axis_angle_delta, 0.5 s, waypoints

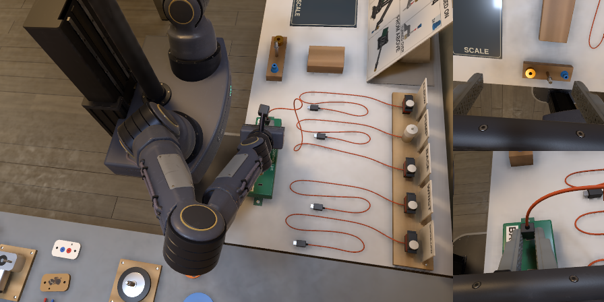R 301 -41 68, 0 75 -67, 100 0 0, 15. L 378 305 282, 0 0 -100, 0 -100 0, 110. Base. Camera 421 -554 1009, -21 40 -89, 97 17 -15

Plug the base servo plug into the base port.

right position: 0.1 0.1 -0.4; rotation: -0.98 0.19 -0.06 0.6; gripper: 0.0
left position: 0.0 0.0 0.0
base: 0.0 0.0 0.0
